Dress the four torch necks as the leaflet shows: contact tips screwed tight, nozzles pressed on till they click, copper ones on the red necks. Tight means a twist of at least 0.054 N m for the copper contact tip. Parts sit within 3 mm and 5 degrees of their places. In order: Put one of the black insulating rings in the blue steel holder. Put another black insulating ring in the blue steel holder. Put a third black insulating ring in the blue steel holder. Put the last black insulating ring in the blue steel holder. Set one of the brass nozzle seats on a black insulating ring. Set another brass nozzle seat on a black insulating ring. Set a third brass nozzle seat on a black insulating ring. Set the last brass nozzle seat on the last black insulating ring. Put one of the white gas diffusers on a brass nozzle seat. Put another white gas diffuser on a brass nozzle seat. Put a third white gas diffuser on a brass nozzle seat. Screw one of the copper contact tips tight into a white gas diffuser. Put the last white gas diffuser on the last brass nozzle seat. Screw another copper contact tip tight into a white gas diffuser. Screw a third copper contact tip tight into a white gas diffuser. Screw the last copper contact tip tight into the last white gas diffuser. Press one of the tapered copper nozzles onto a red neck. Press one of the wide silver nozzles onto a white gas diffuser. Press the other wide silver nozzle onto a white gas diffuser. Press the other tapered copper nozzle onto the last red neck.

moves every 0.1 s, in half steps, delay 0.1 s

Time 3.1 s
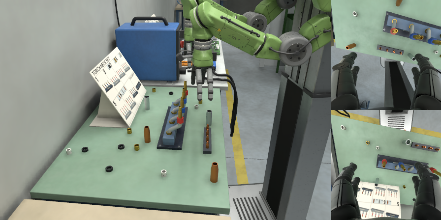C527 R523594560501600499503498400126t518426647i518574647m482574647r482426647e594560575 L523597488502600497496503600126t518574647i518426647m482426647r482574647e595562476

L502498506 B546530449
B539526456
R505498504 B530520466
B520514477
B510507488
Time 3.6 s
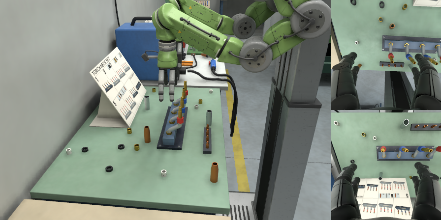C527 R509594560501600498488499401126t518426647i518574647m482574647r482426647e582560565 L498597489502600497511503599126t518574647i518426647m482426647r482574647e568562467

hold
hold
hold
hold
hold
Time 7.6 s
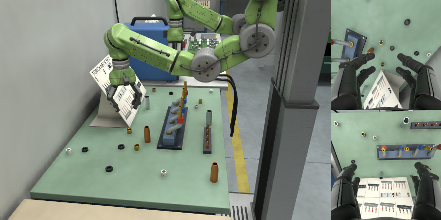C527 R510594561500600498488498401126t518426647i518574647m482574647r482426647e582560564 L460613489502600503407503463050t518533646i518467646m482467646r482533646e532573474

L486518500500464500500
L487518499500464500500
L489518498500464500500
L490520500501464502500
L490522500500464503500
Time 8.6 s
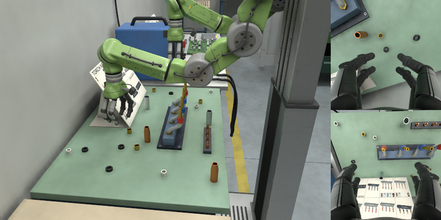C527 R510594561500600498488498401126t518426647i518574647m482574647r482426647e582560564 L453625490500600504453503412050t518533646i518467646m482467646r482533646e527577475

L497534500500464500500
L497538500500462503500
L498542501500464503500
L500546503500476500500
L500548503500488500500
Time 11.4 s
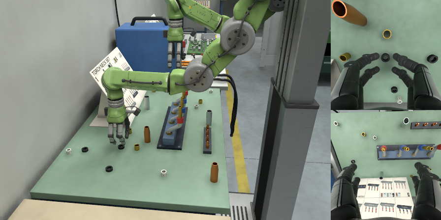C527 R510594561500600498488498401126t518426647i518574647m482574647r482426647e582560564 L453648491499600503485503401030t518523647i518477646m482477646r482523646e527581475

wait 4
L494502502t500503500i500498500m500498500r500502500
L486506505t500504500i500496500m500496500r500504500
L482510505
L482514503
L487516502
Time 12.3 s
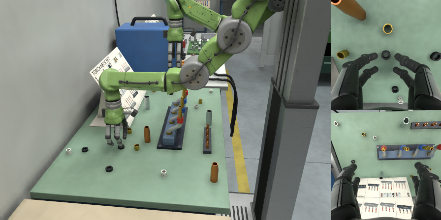C527 R510594561500600498488498401126t518426647i518574647m482574647r482426647e582560564 L449651492499600503485503401038t518527647i518473646m482473646r482527646e522578475

L494516502
L500516500
L500514500
L502512499
L502508499
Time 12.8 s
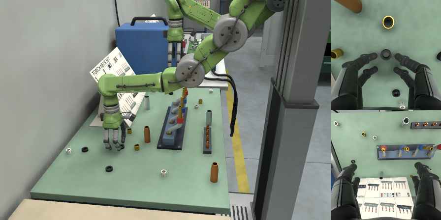C527 R510594561500600498488498401126t518426647i518574647m482574647r482426647e582560564 L448656492499600503485503401038t518527647i518473646m482473646r482527646e520577476

hold
L502500499
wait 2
Lt500497500i500502500m500502500r500498500
Lt500495500i500505500m500505500r500496500
Lt500495500
Lt500495500i500504500m500504500r500496500
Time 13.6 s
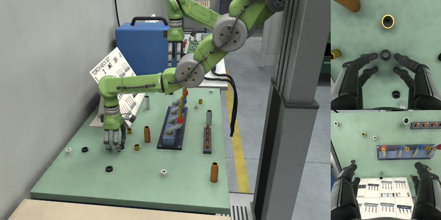C527 R510594561500600498488498401126t518426647i518574647m482574647r482426647e582560564 L448656492499600503485503401032t518523647i518476646m482476646r482525646e520577476

Lt500495500i500505500m500505500r500496500
Lt500495500r500496500
Lt500495500i500504500m500504500r500496500
Lt500500499i500499500m500505500r500496500
Lr500496500
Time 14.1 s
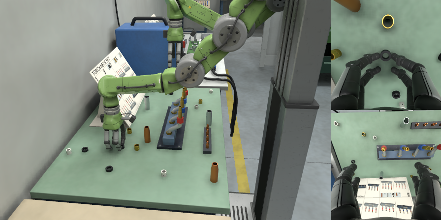C527 R510594561500600498488498401126t518426647i518574647m482574647r482426647e582560564 L448656492499600503485503401022t518518647i518479647m482482646r482519646e520577476

Lt500501499m500505500r500496500
Li500501500m500505500r500496500
Lt500501501r500496500
Lm500505500r500496500
Lm500505500r500496500
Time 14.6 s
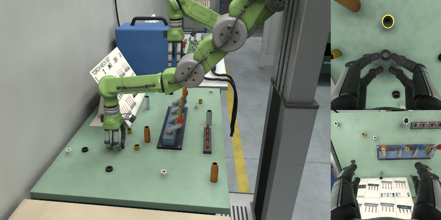C527 R510594561500600498488498401126t518426647i518574647m482574647r482426647e582560564 L448656492499600503485503401025t518520647i518479647m482488646r482514646e520577476

L500490500m500505500r500496500
L500480500m500505500r500496500
L500472500m500504500r500496500
L502466499r500495500
L502460499r500495500
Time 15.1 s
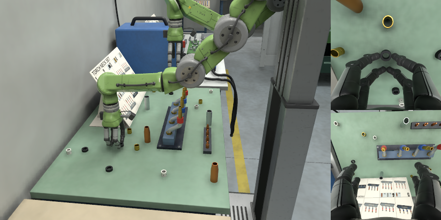C527 R510594561500600498488498401126t518426647i518574647m482574647r482426647e582560564 L447652492499600503485503401025t518520647i518479647m482494647r482509647e521578476

L502452499t500495498i500507498m500506497r500495497
L503446498t500497500i500503500m500502500r500497500
L503440498t500499500i500501500m500502499r500498499
L503432498t500495499i500506498m500508497r500492497
L504426499t500491496i500514495m500514493r500485493
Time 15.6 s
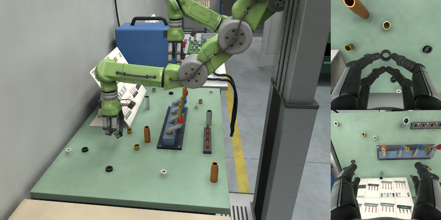C527 R510594561500600498488498401126t518426647i518574647m482574647r482426647e582560564 L448638491498600503485503401023t518519647i518480647m482494647r482507647e523577475

L514420500t500488495i500517493m500518491r500482491
L527416501
L543416502i500517494m500518491r500482491
L555424506t500489496
L565438506
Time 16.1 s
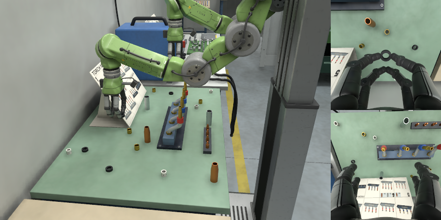C527 R509594561500600498488498401126t518426647i518574647m482574647r482426647e582560564 L454616492498600504485503401020t518517646i518482646m482495647r482506647e528575475

L574454505
L582466506
L587476510
L590490510
L587500510
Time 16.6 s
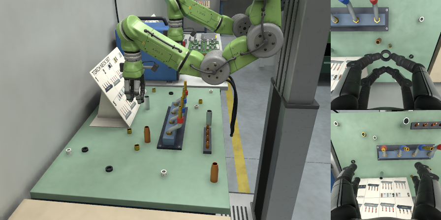C527 R510594561500600498488498401126t518426647i518574647m482574647r482426647e582560564 L475605494497600504485503401020t518517646i518482646m482495647r482506647e546574473

L583504508
L578504507
L571504507
L566502508
L561502507
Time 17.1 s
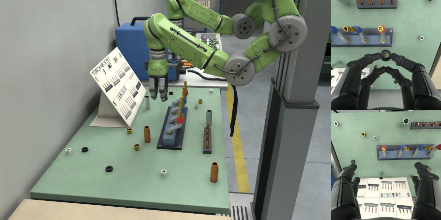C527 R510594561500600498488498401126t518426647i518574647m482574647r482426647e582560564 L496606497498600503485503401020t518517646i518482646m482495647r482506647e563574468

L551502503
L540510501
L532518500
L519520499
L507520500
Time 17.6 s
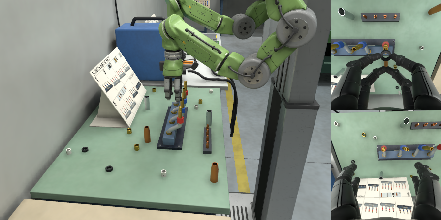C527 R510594561500600498488498401126t518426647i518574647m482574647r482426647e582560564 L507608498498600503485503401020t518517646i518482646m482495647r482506647e571576465

L503516500
L502512499
hold
hold
hold
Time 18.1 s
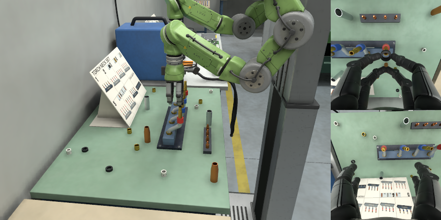C527 R510594561500600498488498401126t518426647i518574647m482574647r482426647e582560564 L508611498499600503485503401020t518517646i518482646m482495647r482506647e571578464

L503502500
L502506499
L502510499
L502512499e505500497
L502514499e505498497
L502516499e503502498
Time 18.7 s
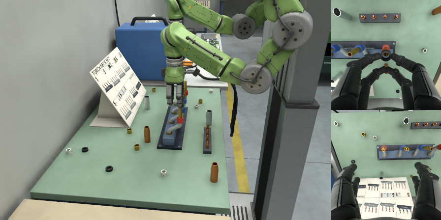C527 R510594561500600498488498401126t518426647i518574647m482574647r482426647e582560564 L508614498499600503485503401020t518517646i518482646m482495647r482506647e572579464

L502516499e503504498
L503512500e503502498
L501512502
L500512500
L500508500
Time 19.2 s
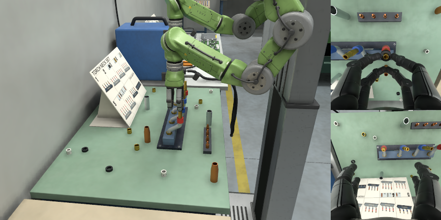C527 R510594561500600498488498401126t518426647i518574647m482574647r482426647e582560564 L508618498499600503485503401020t518517646i518482646m482495647r482506647e573580464

L500506500
hold
hold
hold
L502502499
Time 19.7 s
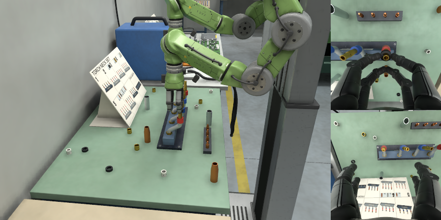C527 R510594561500600498488498401126t518426647i518574647m482574647r482426647e582560564 L507619498499600503485503401020t518517646i518482646m482495647r482506647e573581464

L502506499
L502510499
L503512498
L503512498
L503514500
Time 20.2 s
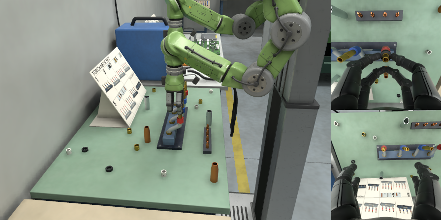C527 R510594561500600498488498401126t518426647i518574647m482574647r482426647e582560564 L508622498499600503485503401020t518517646i518482646m482495647r482506647e573582463

L501514502
L501514502
L502512499
L503510498
L502506499
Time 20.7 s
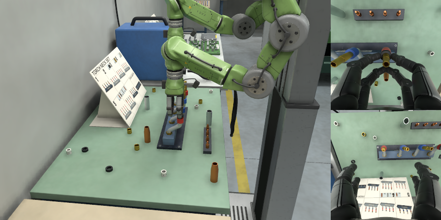C527 R510594561500600498488498401126t518426647i518574647m482574647r482426647e582560564 L508626498499600503485503401019t518517646i518482646m482495647r482506647e574583463

L502504499
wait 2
Lt500492497i500513496m500513494r500487494
Lt500497499i500504499m500505498r500495498
Lt500501500i500499500m500499500r500501500
Lt500501500i500499500m500499500r500501500
Lt500502500i500499500m500498500r500502500
Lt500502500i500498500m500498500r500502500
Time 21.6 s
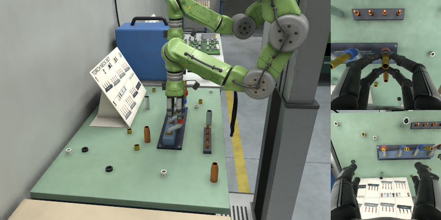C527 R510594561500600498488498401126t518426647i518574647m482574647r482426647e582560564 L508626498499600503485503401023t518519646i518480647m482493647r482508647e574583463

Lt500506500i500495500m500493500r500507500
Lt500511500i500489500m500483500r500517500
Lm500481500r500518500
Lt500505500i500494500
Lt500499500i500499500m500492499
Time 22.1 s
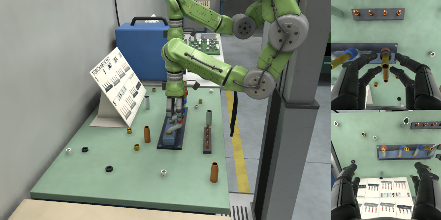C527 R510594561500600498488498401126t518426647i518574647m482574647r482426647e582560564 L508627498499600503485503401044t518530646i518470647m482477647r482523647e574583463

Li500503500
hold
Li500502500
hold
hold
L500490500
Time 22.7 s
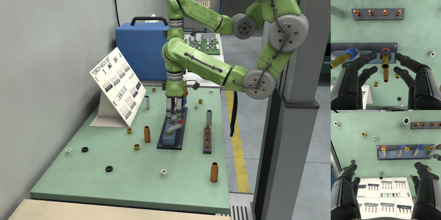C527 R510594561500600498488498401126t518426647i518574647m482574647r482426647e582560564 L508626498499600503485503401040t518528647i518472647m482472646r482528647e574583463

L500480500
L499470498
L499464498
L502460499
L503454498
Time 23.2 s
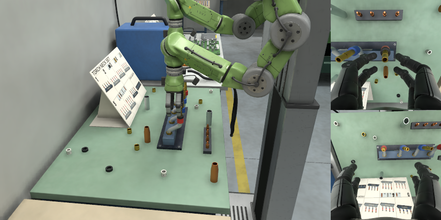C527 R510594561500600498488498401126t518426647i518574647m482574647r482426647e582560564 L507619497499600503485503401040t518528647i518472647m482472646r482528647e573580464

L500450497
L493450497
L479458490
L461470479
L448482468
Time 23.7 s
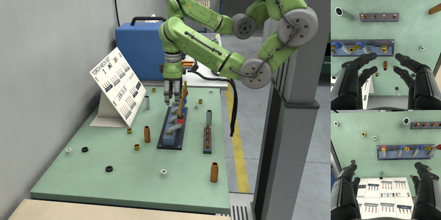C527 R510594561500600498488498401126t518426647i518574647m482574647r482426647e582560564 L504607496499600503485503401040t518528647i518472647m482472646r482528647e568573466

L439490462
L431496458
L426498454
L424500453
L422500452
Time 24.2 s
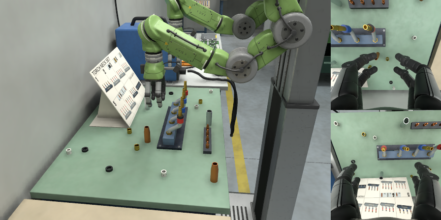C527 R510594561500600498488498401126t518426647i518574647m482574647r482426647e582560564 L486606484500600504485504401040t518528647i518472647m482472646r482528647e554571469

L424498453
L425498455
L428506455
L430514456
L431522458
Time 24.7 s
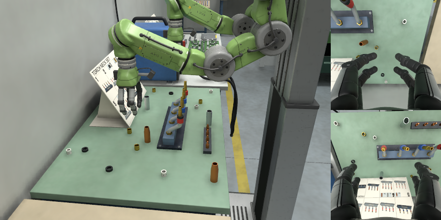C527 R510594561500600498488498401126t518426647i518574647m482574647r482426647e582560564 L465607471500600504485504401040t518528647i518472647m482472646r482528647e535569467

L434528461
L439540465
L444552466
L452564470
L461570476
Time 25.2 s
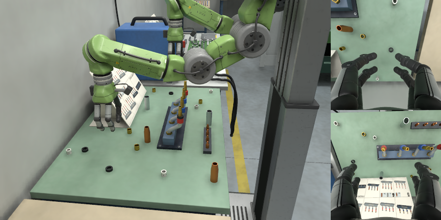C527 R509594561500600498488498401126t518426647i518574647m482574647r482426647e582560564 L448618460500600504485504401040t518528647i518472647m482472646r482528647e521570463

L474570484
L483568490
L491564497
L494562502
L498558504
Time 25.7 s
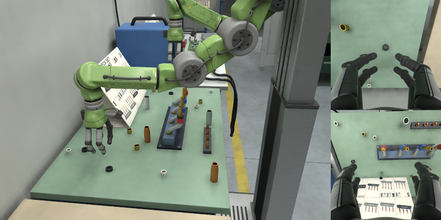C527 R510594561500600498488498401126t518426647i518574647m482574647r482426647e582560564 L442636456500600503485503401040t518528647i518472647m482472646r482528647e517572462

L502554503
L504548502
L503542500
L503536500
L502530503
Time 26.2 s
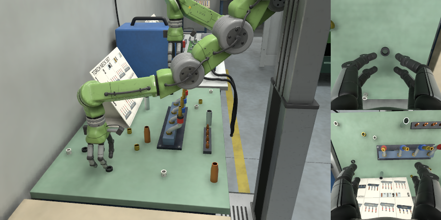C527 R510594561500600498488498401126t518426647i518574647m482574647r482426647e582560564 L442650456499600503485503401040t518528647i518472647m482472646r482528647e515572462

L502524503
L504518502
L504512502
L501506502
L503504500
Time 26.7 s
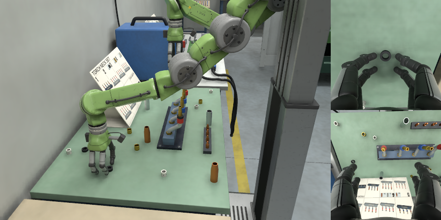C527 R510594561500600498488498401126t518426647i518574647m482574647r482426647e582560564 L442656457499600503485503401040t518528647i518472647m482472646r482528647e514572462

hold
hold
L503500500r500501500
Lt500497500i500503500m500502500r500497500
Lt500495500i500505500m500504500r500495500
Li500505500
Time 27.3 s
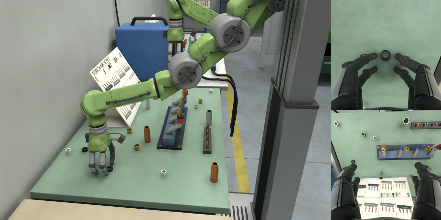C527 R510594561500600498488498401126t518426647i518574647m482574647r482426647e582560564 L442656457499600503485503401036t518526647i518474647m482473646r482526647e514572462

Lt500495500i500505500m500504500r500495500
Lt500495500i500505500m500504500r500495500
Lt500495500i500505500m500504500r500495500
Lt500495500i500505500m500504500r500495500
Lt500498500i500502500m500504500r500495500
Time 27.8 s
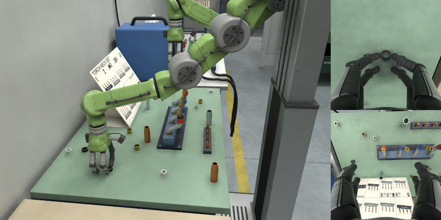C527 R510594561500600498488498401126t518426647i518574647m482574647r482426647e582560564 L442656457499600503485503401023t518519647i518480647m482479646r482519647e514572462

Lt500501500i500501500m500504500r500495500
Lm500504500r500495500
Lm500504500r500495500
Lm500504500r500495500
Lt500499500m500504500r500495500
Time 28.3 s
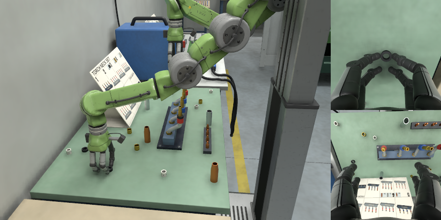C527 R510594561500600498488498401126t518426647i518574647m482574647r482426647e582560564 L442656457499600503485503401024t518520647i518480647m482485646r482512647e514572462

R501500502t500503500i500498500m500498500r500502500 Lm500504500r500495500
R501500512t500508500i500492500m500492500r500508500 L501492502m500504500r500495500
R500500522t500512500i500488500m500488500r500512500 L501482502m500504500r500495500
R501500529t500511500i500489500m500489500r500511500 L501472502m500504501r500496500
R498500536t500508500i500489500m500489500r500511500 L500464500m500504501
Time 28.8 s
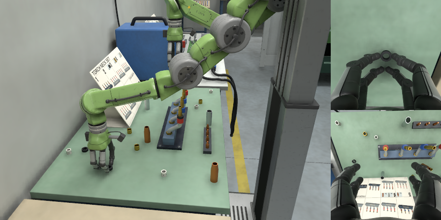C527 R509594565500600498488498401108t518438647i518562647m482562647r482438647e582559564 L442653457499600503485503401024t518520647i518480647m482490647r482506647e515573462

R496498539t500506500i500489500m500489500r500511500 L503460500m500505500
R494498543t500504500i500489500m500489500r500511500 L501454502t500496499i500505499m500504498r500496498
R493500549t500505500i500489500m500489500r500511500 L501448502t500492497i500511496m500510495r500489495
R492500552t500507500i500489500m500489500r500511500 L497440500t500488495i500517493m500515491r500483491
R493498553t500508500i500489500m500489500r500511500 L499432498t500488495i500518493m500516491r500483491
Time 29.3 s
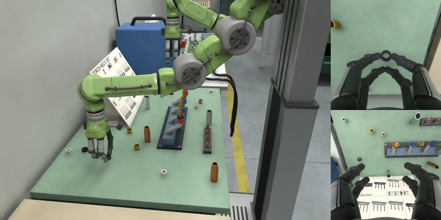C527 R507594577501600498488498401084t518447647i518547647m482547647r482453647e578559565 L441640457498600503485503401020t518518646i518482646m482493646r482504646e517573462

R496498537t500509500i500489500m500489500r500511500 L503434498t500488496m500516492
R500498514t500509500i500488500m500488500r500512500 L504456499
Rt500509500i500488500m500488500r500512500 L503484500
Rt500508500i500495500m500495500r500505500
R503500500t500511500i500495500m500495500r500505500
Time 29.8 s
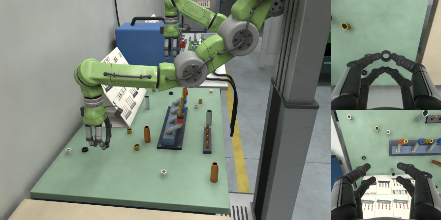C527 R506594582500600498488498401054t518460647i518531647m482531647r482469647e576558565 L442631457499600503485503401020t518518646i518482646m482493646r482504646e518571462

Rt500512499
Rt500509498i500484496m500484496r500516496
Rt500502500i500498500m500498500r500502500
R502502499t500505499i500494498m500494498r500506498 L503496500
R497508502t500500501i500506501m500506501r500494501 L503488500
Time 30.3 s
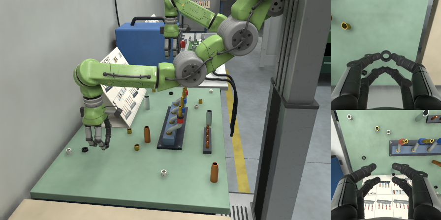C527 R506594582500600498488498401036t518471646i518523646m482523646r482477646e576559565 L442631457499600503485503401020t518518646i518482646m482493646r482504646e518571462

R492516506 L503480500
R489522508i500505501m500505501r500495501e483524504 L504472502
R487526509e480530506 L507466503e498498501
R484530511e480526506 L509460506e502490503
R480534514e480520506 L511452509
